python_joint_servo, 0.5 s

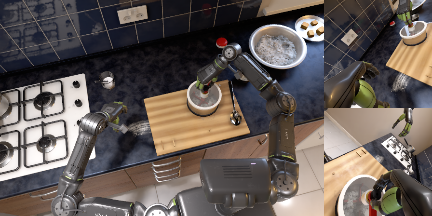R joints 90 29 -73 59 115 -89 -65, 559 -131 162, 0 0 -100, -14 99 0, 23, tips 15 28 125, 24 65 125, 7 65 126, -10 40 66, -22 39 60. L joints 91 70 -62 108 95 -79 10, 462 284 238, 0 -5 -100, -86 51 -3, 73, tips 15 -2 125, 21 -90 125, 4 -91 125, -13 -91 121, -28 -90 109. Torso joints 385. Base. Camera -39 186 1263, 44 -7 -89, -25 -97 -4
right.servo_j([1.567, 0.507, -1.271, 1.035, 2.013, -1.560, -1.126])
right.gripper.move(0.023)
right.move_thumb(0.015, 0.028, 0.125)
right.move_index(0.024, 0.065, 0.125)
right.move_middle(0.007, 0.065, 0.126)
right.move_ring(-0.010, 0.040, 0.066)
right.move_little(-0.022, 0.039, 0.060)
left.servo_j([1.595, 1.217, -1.089, 1.884, 1.663, -1.375, 0.178])
left.gripper.move(0.073)
left.move_thumb(0.015, -0.002, 0.125)
left.move_index(0.021, -0.090, 0.125)
left.move_middle(0.004, -0.091, 0.125)
left.move_ring(-0.013, -0.091, 0.121)
left.move_little(-0.028, -0.090, 0.109)
torso.move(0.385)
base.move(0.000, 0.000, 0.000)

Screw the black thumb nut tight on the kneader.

right.servo_j([1.641, 0.737, -1.434, 1.546, 1.638, -1.112, -0.028])
right.gripper.move(0.006)
right.move_thumb(0.016, 0.039, 0.122)
right.move_index(0.023, 0.061, 0.123)
right.move_middle(0.006, 0.059, 0.123)
right.move_ring(-0.010, 0.040, 0.061)
right.move_little(-0.020, 0.040, 0.055)
left.servo_j([1.593, 1.218, -1.091, 1.883, 1.662, -1.372, 0.177])
left.move_thumb(0.015, -0.003, 0.124)
left.move_index(0.021, -0.091, 0.125)
left.move_middle(0.004, -0.090, 0.125)
left.move_little(-0.028, -0.090, 0.108)
torso.move(0.386)
